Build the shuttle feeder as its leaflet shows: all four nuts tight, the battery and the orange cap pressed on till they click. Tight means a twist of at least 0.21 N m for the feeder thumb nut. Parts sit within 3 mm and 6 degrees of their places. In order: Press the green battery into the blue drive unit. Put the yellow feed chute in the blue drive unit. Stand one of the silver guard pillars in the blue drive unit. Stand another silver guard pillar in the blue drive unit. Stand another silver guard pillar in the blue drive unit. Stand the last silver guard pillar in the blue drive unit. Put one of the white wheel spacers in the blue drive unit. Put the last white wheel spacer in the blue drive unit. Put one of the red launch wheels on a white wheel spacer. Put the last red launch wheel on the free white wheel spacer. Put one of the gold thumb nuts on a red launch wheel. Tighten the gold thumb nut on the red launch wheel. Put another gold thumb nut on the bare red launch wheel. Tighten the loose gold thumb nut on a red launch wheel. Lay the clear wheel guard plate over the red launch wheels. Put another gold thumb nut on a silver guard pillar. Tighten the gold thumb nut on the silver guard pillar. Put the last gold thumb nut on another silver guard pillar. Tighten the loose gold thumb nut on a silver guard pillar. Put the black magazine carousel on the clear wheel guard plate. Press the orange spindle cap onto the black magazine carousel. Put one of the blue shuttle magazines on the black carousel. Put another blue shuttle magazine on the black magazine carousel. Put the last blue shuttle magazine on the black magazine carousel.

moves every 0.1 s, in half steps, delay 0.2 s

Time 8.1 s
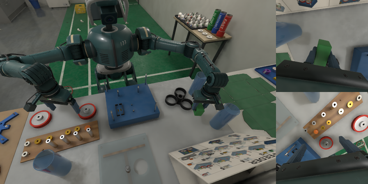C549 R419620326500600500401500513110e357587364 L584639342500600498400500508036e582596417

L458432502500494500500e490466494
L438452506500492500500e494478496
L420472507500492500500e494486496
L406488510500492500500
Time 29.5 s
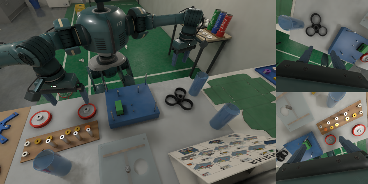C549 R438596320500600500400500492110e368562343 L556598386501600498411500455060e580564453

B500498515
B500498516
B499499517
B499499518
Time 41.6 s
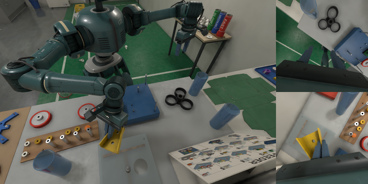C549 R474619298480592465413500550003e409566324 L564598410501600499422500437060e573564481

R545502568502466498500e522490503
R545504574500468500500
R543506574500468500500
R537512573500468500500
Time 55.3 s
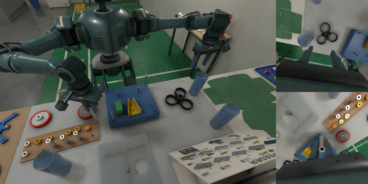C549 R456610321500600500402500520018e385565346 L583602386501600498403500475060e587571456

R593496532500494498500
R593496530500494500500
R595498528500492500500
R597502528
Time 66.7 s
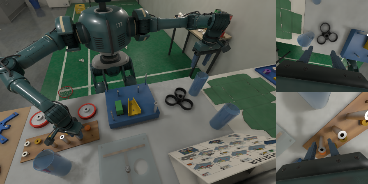C549 R424657310501600499402501518037e364583352 L583602386500600498403500475060e587571456

hold
R500500500500500500462
hold
hold
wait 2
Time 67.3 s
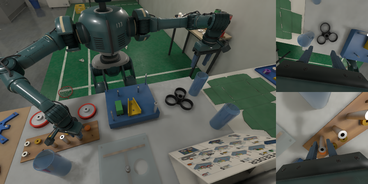C549 R424657310501600499402501518025e364583352 L583602386500600498403500475060e587571456

hold
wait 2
R500492498
R500480498
R500466498
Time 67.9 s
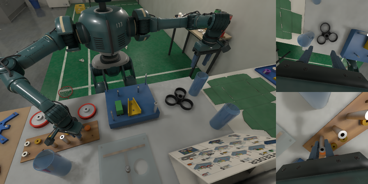C549 R424657310501600500402501518018e364583352 L583602386500600498403500475060e587571456

R500456498
R498440498
R498426498
R498410498
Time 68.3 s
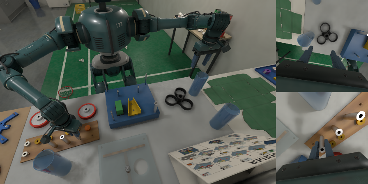C549 R424649310501600499402501518018e364581353 L583602386500600498403500475060e587571456

R500402500
R500398502
R500402506
R512414512
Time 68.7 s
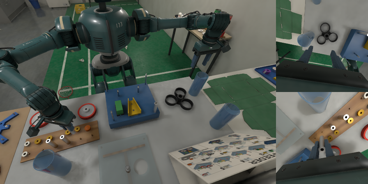C549 R424630310501600499402501518018e362575354 L583602386500600498403500475060e587571456

R531428519500502502500
R557450524500504502500e535470485
R577468529500508500500e549474480
R589484535500508500500e557482478 Le500498500
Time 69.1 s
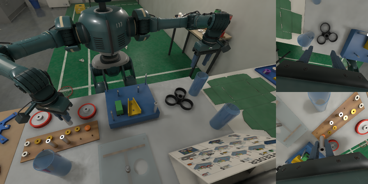C549 R426614312500600499402501519018e364568353 L583601386501600498403500475060e587571456

R596492540502508500500e563488476
R596496544500508498500e567488477
R594500546500510498500e567490481
R588498545500510500500e567490485
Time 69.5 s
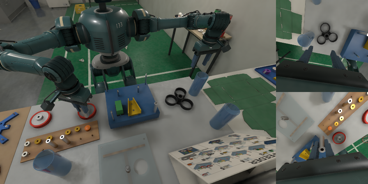C549 R444610319500600499403500524018e375564349 L583601386501600498403500475060e587571456

R582494541500508500500e566490489
R565502530500506498500e554494492
R547510518500504498500
R522520507
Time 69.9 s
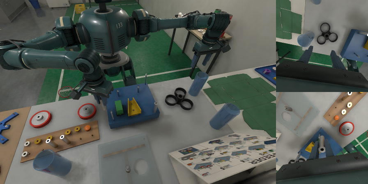C549 R463609329500600499405500531018e390562345 L583602386501600498403500475060e587571456

R508524502
R500520498500500500500
R498514498
hold
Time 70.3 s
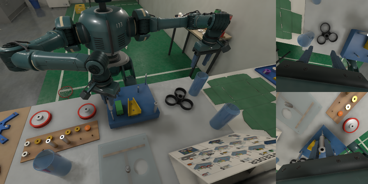C549 R469613331500600499405501533018e395563345 L583602386500600498403500475060e587571456

R500502500
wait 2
R500502500
R500504500
R498506498
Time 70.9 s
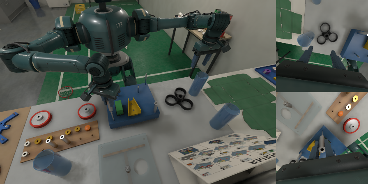C549 R469615331500600499405500533018e395564344 L583602386500600498403500475060e587571456

R498506498
R498508500
R498508500
R498506500
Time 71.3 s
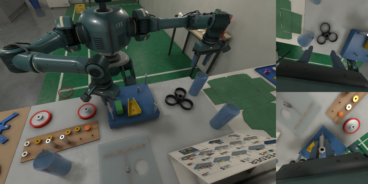C549 R469616331500600499405500533018e395564344 L583602386500600498403500475060e587571456

R500504500
R500502500
hold
hold
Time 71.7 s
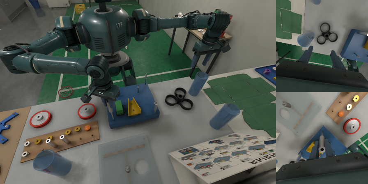C549 R468617331500600499405500533018e394565344 L583602386500600498403500475060e587571456

R500500502
hold
R500500502
hold
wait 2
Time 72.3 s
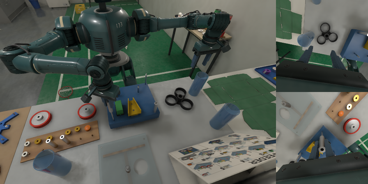C549 R469617331500600499405500533018e394565344 L583602386500600498403500475060e587571456

hold
R502500500
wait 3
R500500502
R500502504
R500504502
R498504500
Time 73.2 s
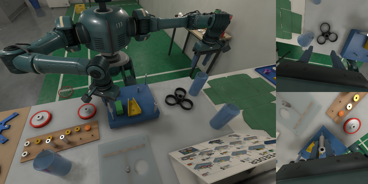C549 R469617331500600499405500533018e394565344 L583602386500600498403500475060e587571456

R498506500
R500506500
R500510500
R500512500
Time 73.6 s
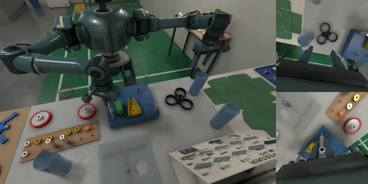C549 R469618331500600499405501533018e394565344 L583602386500600498403500475060e587571456

R500514500
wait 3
R500512500
R500508500
R500504498
R500502498
R500500498
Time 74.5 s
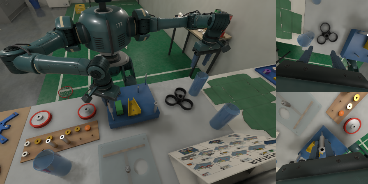C549 R469618331500600499405501533018e394565344 L583602386500600498403500475060e587571456

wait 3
R500500500
hold
R500502500
R500502498
R500500498
hold
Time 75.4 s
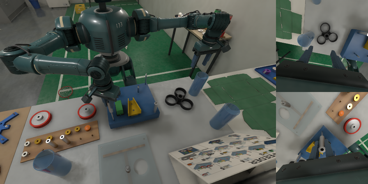C549 R469618331500600499405500533018e394565344 L583601386500600498403500475060e587571456

R500498498
hold
hold
hold
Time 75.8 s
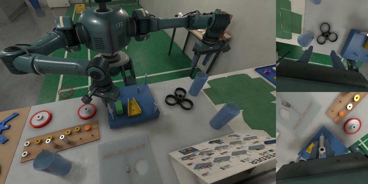C549 R469618331500600499405500533018e394565344 L583602386500600498403500475060e587571456

hold
R502502500
hold
R500504500
R500506500
R500508500
hold
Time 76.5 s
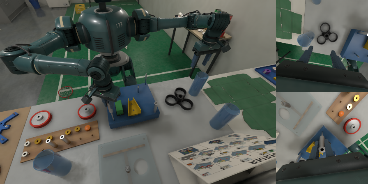C549 R469618331500600499405500533018e395565344 L583601386500600498403500475060e587571456

hold
R500500502
hold
hold
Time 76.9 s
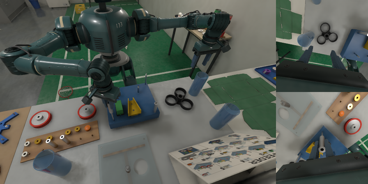C549 R469619331500600499405500533018e394566344 L583602386500600498403500475060e587571456

hold
R500508500
R500518500
R500528498
R500534496
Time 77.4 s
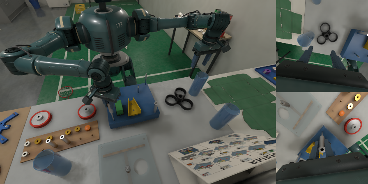C549 R469620331500600499405500533018e394566344 L583602386500600498403500475060e587571456

R500546498
R500562498
R502558498
R502532502
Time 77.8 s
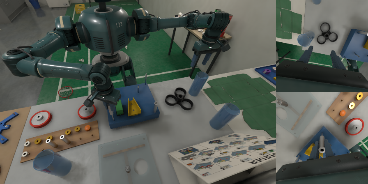C549 R469627331500600499405500533017e395568344 L583602386501600498403500475060e587570456

R502532500
R502538498
R504538498
R504536498
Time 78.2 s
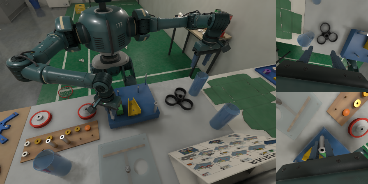C549 R469634331500600499405500533018e395573343 L583601386501600498403500475060e587571456

R504526498
R504516498
R504508498
hold
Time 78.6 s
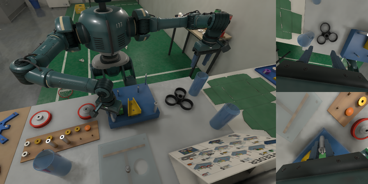C549 R469641331500600499405500533018e395577343 L583601386501600498403500475060e587571456

hold
hold
R504498498500500500520
hold
hold
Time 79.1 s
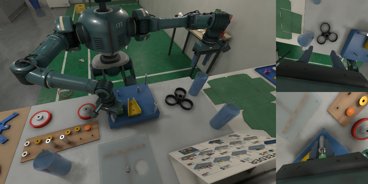C549 R469643331500600499405500533018e395578343 L583601386501600498403500475060e587571456

hold
hold
hold
R500494500
R498484500
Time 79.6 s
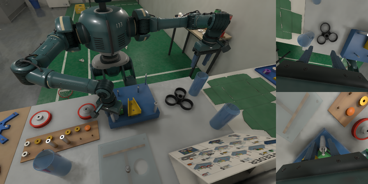C549 R469642330500600500405500533038e396577343 L583602386500600498403500475060e587571456

R498466500
R498450500
R498440500e494466502
R496434500e494462504
